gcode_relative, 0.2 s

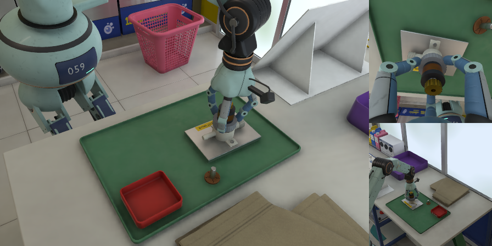R 573 56 67, -1 0 -100, -64 -77 0, 50, tips 0 -29 146, 30 19 146, -29 18 146. Camera 822 -419 531, -46 58 -68, 77 64 3

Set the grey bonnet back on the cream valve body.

G91 G1 X1.7 Y-1.2 Z-0.1 A-0.5 B-0.1 C-20.7 S35.4
